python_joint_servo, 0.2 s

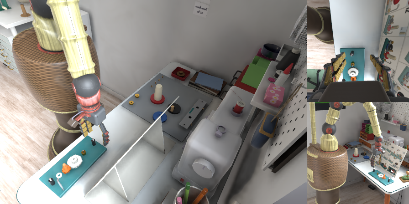R joints 30 17 45 98 -2 19 -116, 438 -234 848, 0 -2 -100, 100 -4 0, 86. Torso joints 287. Base. Camera 821 -559 1542, -29 64 -71, 87 49 8
arm.servo_j([0.517, 0.290, 0.791, 1.708, -0.031, 0.337, -2.022])
arm.gripper.move(0.086)
torso.move(0.287)
base.move(0.000, 0.000, 0.000)

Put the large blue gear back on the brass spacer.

arm.servo_j([0.403, 0.266, 0.798, 1.737, -0.010, 0.330, -1.919])
